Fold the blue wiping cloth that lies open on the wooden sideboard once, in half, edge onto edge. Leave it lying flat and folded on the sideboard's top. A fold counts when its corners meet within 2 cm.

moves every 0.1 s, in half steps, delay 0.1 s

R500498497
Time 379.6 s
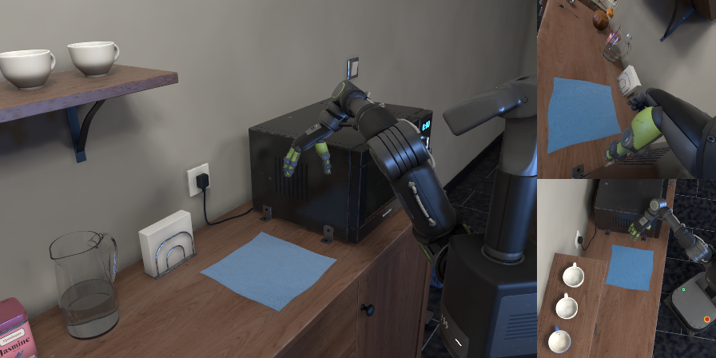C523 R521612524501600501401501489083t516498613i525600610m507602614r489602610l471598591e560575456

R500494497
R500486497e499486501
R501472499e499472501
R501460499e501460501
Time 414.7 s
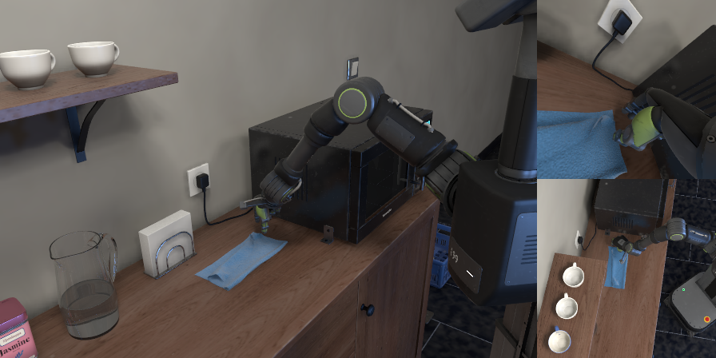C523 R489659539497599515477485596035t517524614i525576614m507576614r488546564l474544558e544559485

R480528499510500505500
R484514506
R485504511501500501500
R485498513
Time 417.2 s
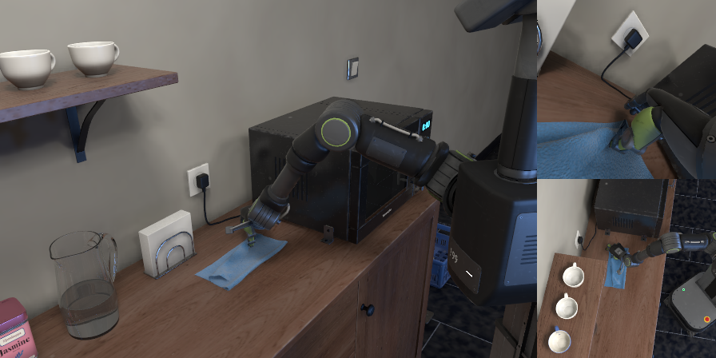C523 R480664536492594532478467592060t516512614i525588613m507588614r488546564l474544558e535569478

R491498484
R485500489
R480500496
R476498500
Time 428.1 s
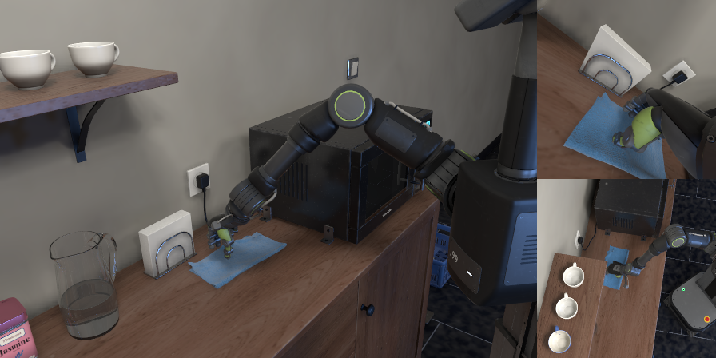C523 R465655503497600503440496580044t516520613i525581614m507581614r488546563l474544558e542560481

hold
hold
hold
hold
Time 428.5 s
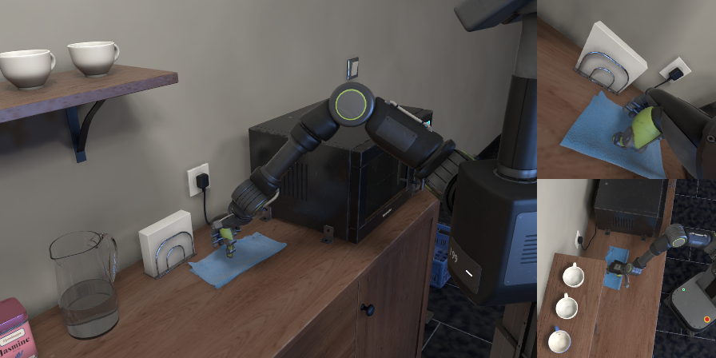C523 R466655503497600503442496581044t516520613i525581614m507581614r488546563l474544558e542559480

R503500497
hold
R502500496
hold
hold
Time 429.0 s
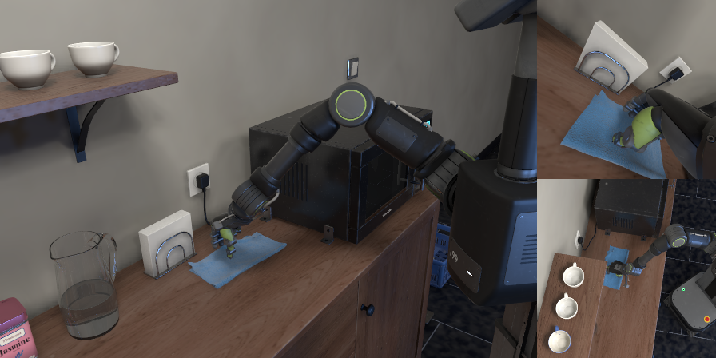C523 R466656503497600503442496581044t516520613i525581614m507581614r488546563l474544558e542559480

hold
R525498534504512502500
R549498569508524503500
R560498583510530505500
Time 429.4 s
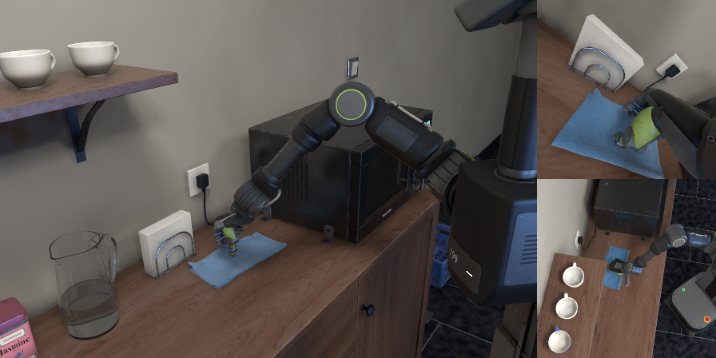C523 R469656508497600505446494584044t516520613i525581614m507581614r488546563l474544558e542558480

R560500583510532505500
R559504579510532505500e501500501
R555508575513530505500
R549512566511526503500
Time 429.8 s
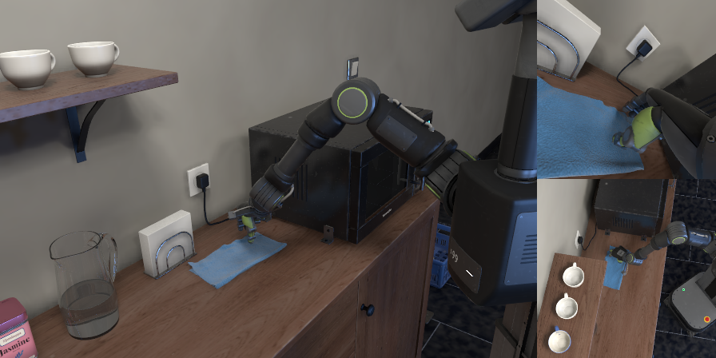C523 R481656526495599513467486593044t516520613i525581614m507581614r488546563l474544558e544557482

R543512556510524502500
R527508532506514500500
hold
hold
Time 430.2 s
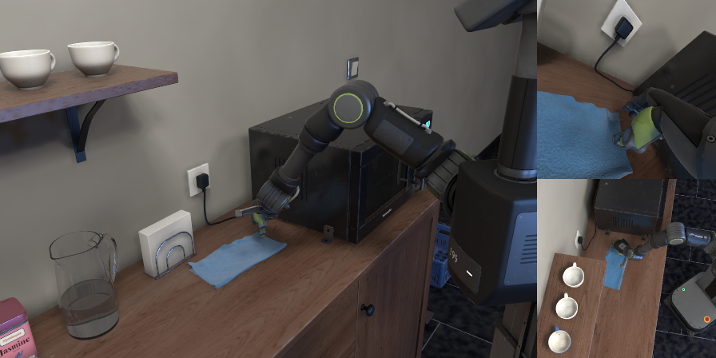C523 R488659536496598519480481596044t516520613i525581614m507581614r488546563l474544558e543559483

hold
R487510509508514500500
R472524520514526503500
R472532520513530502500
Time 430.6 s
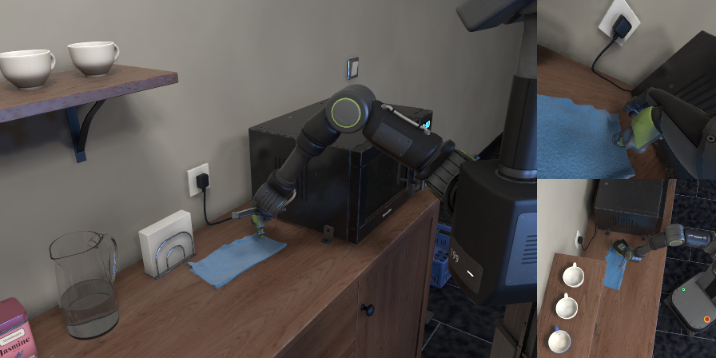C523 R486660537497597523486477596044t516520613i525581614m507581614r488546563l474544558e541561483

R482530519511528501500
R493518520507518499500
R501506518
R504498510
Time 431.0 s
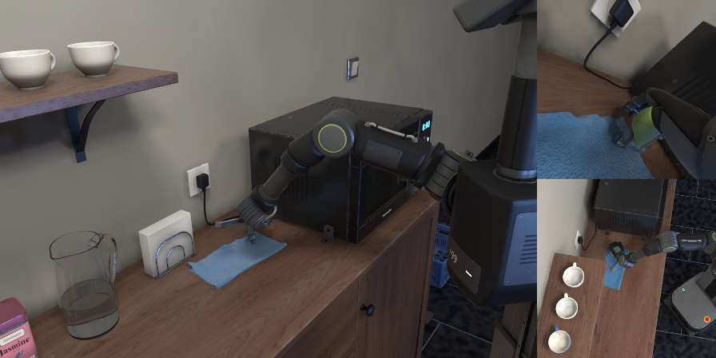C523 R483666542502596529502471596044t516520613i525581614m507581614r488546563l474544558e535574483

R503498503
R501498499501500501500
hold
hold
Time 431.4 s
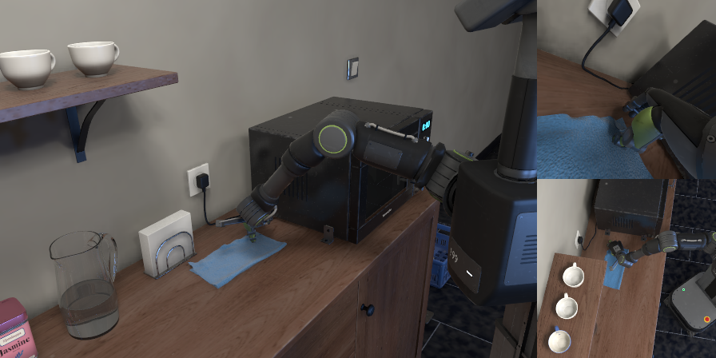C523 R483666543501595530502470595044t516520613i525581614m507581614r488546563l474544558e535575483

R503498506t500499500
R502500514
R505500517
R504498516
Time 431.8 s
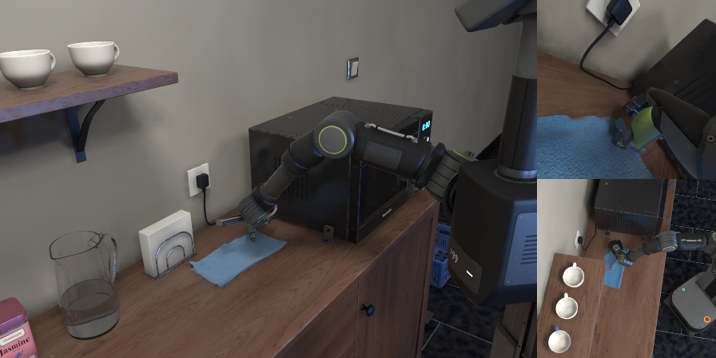C523 R483666545501595530502470595045t516520613i525581614m507581614r488546563l474544558e535576484

R502498511t501499500
R501496507
R503492506
R502488509
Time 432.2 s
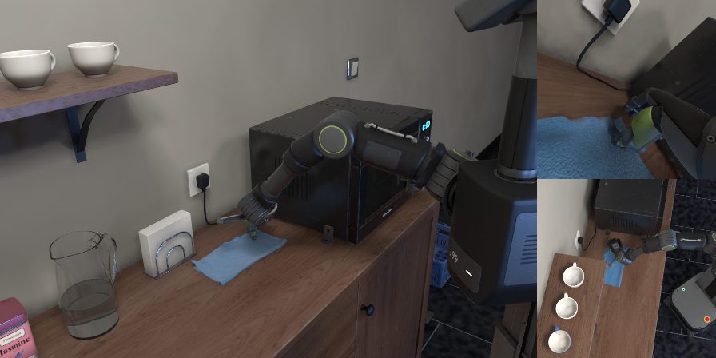C523 R483666547501596530502470595045t517519613i525581614m507581614r488546563l474544558e536576485

R502488509t500501500
R502488509
R502490511
R502492511
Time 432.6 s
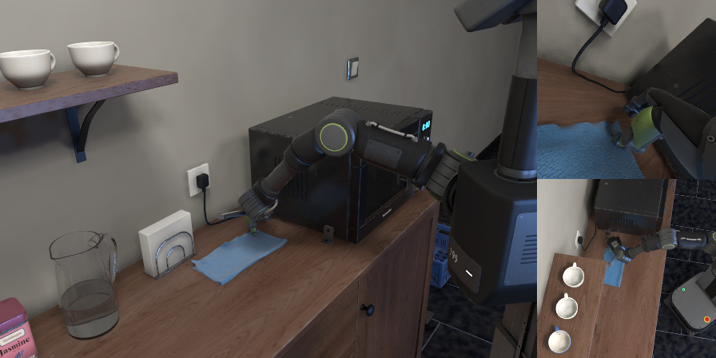C523 R484664549501595530502470595045t517519613i525581614m507581614r488546563l474544558e537575486

hold
hold
hold
R502484487493500501500
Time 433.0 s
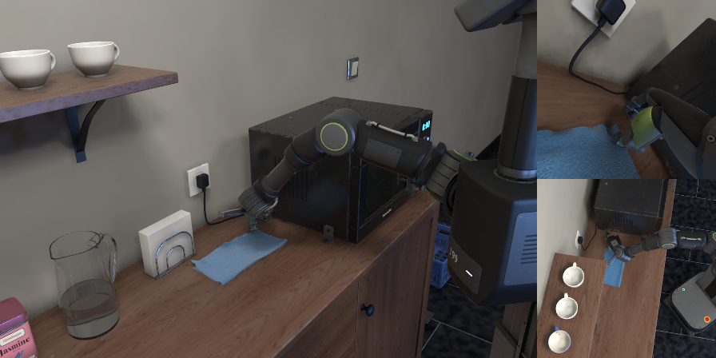C523 R484663551501595530502470595045t517520613i525581614m507581614r488546563l474544558e537575487

R500474476484500501500
R499476460482502501500
R500488449482504501500
R501498442479504500500
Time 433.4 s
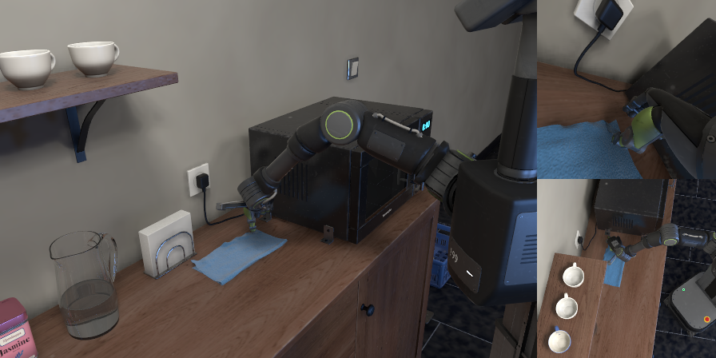C523 R483660543500598518504482598045t517520613i525581614m507581614r488546563l474544558e540569489

R501502442479502500500
R500508446482500501500e504490499
R499510455484502501500
R498506472
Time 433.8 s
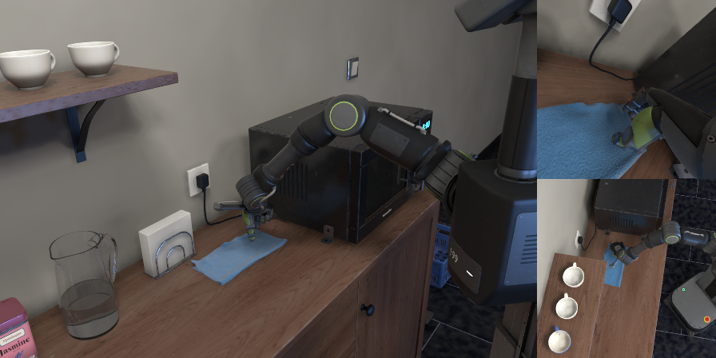C523 R483661533500600506505494600045t517520613i525581614m507581614r488546563l474544558e542567489

R502500490497500500500
hold
hold
hold
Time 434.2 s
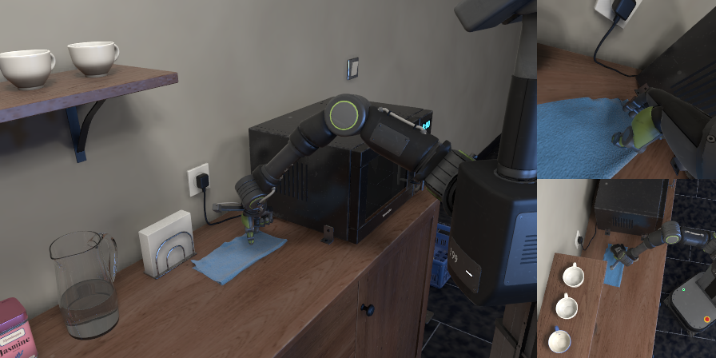C523 R483662531500600503505497600045t517520613i525581614m507581614r488546563l474544558e542566489

hold
R494506505501500507500
R487514512505500514500
R488520516504500516500
R494522514502500514500
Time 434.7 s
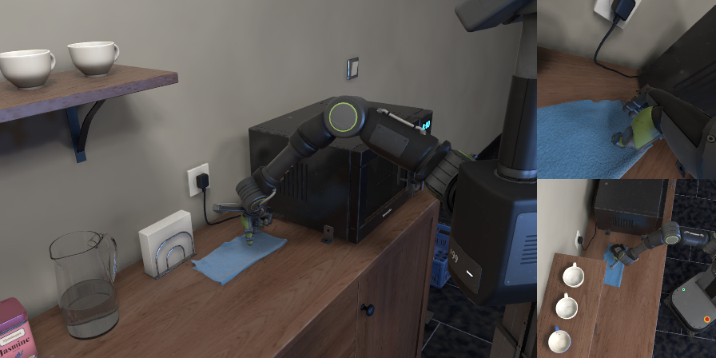C523 R481663532495600504505496600045t517520613i525581614m507581614r488546563l474544558e541568489

R498520510501500510500
R501514501
R501506499
hold
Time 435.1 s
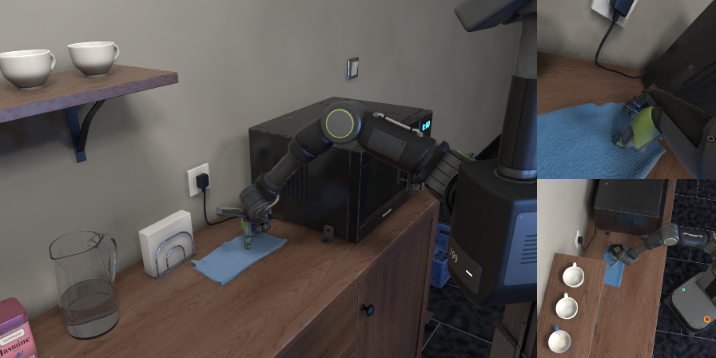C523 R480668534488599505506496600045t517520613i525581614m507581614r488546563l474544558e540570489

hold
R501498501t499496500i500503500m500504500
R501498504t499493500i500505499m500506500
R503498506t499492500
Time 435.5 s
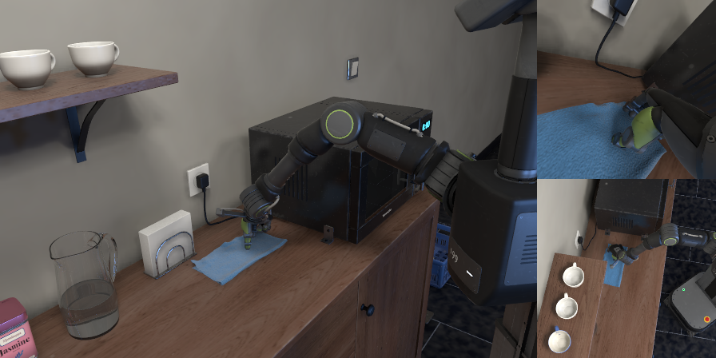C523 R480668535488599505506496600048t516518613i525583614m507583614r488546563l474544558e540571489

Rt500493500
R503498500t500495500
hold
Rt500499500
hold
Rt500501500
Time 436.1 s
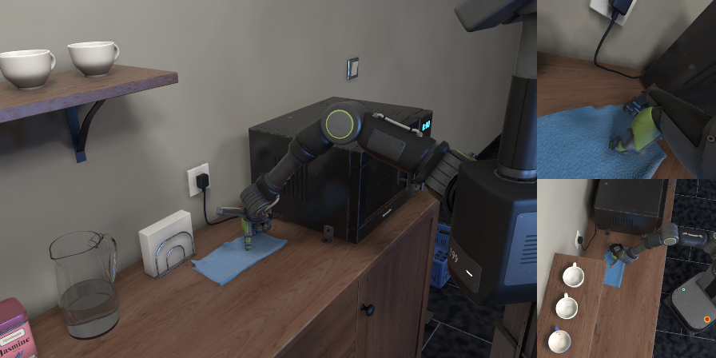C523 R480668536488599505506496600057t516511613i525582614m507586614r488546563l474544558e540571490

R501496499
R501494501t500502500
R501492504
R501490507t500502500
R504490510
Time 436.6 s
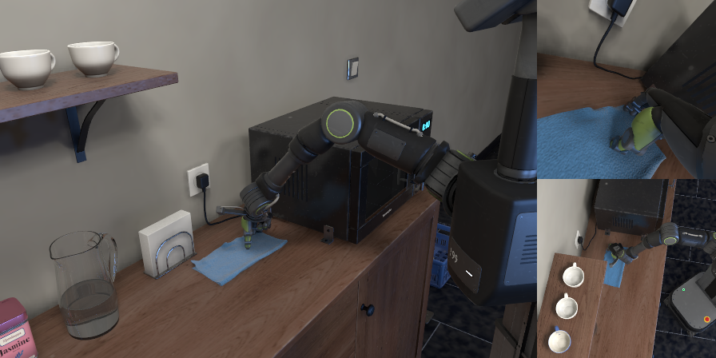C523 R480667536488599505505496600055t516513613i525582614m507586614r488546563l474544558e540570490

R504492513
R502494514
R502496514
R502498514
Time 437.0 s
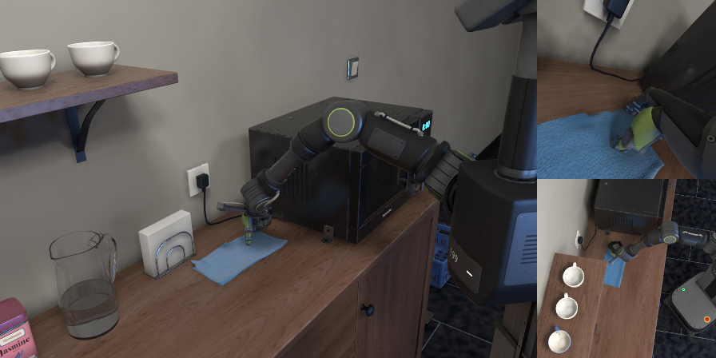C523 R480666539488599505506496600055t516513613i525582614m507586614r488546563l474544558e541570491

R502498514
R502494511
R503486506
R503474497
